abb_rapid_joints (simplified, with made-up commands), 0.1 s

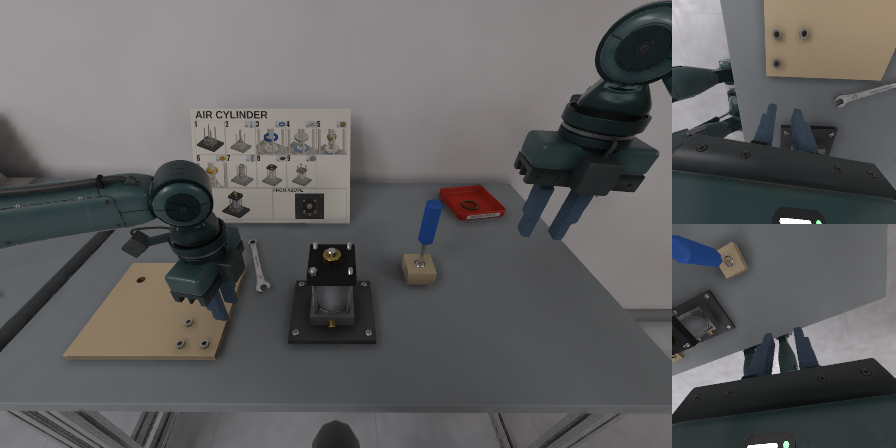R joints 102 59 -80 107 102 -107 -119, 419 -274 257, 0 0 -100, -17 -99 0, 28. L joints 92 48 -95 116 89 -86 -33, 405 177 110, 0 0 -100, 98 -19 0, 22. Torso joints 359. Base. Head 0 38. Camera 116 0 499, 79 0 -62, 0 -100 0
T_ROB_R: MoveAbsJ [101.7,58.6,-80.2,107.1,102.1,-106.9,-119.2], v10, fine, tool0;
T_ROB_R: g_MoveTo 28.2;
T_ROB_L: MoveAbsJ [91.5,47.9,-94.7,115.6,89.3,-86.3,-33.5], v10, fine, tool0;
T_ROB_L: g_MoveTo 22.2;
Set_torso [358.7];
Set_base [0.0,0.0,0.0];
Set_head [0.0,38.0];

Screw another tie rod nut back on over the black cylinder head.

T_ROB_R: MoveAbsJ [102.2,58.4,-80.0,106.8,102.5,-107.4,-119.2], v20, fine, tool0;
T_ROB_L: MoveAbsJ [90.2,53.5,-98.1,118.2,86.3,-82.9,-13.2], v300, fine, tool0;
Set_torso [354.3];
Set_base [0.2,0.0,0.0];
Set_head [0.1,37.9];
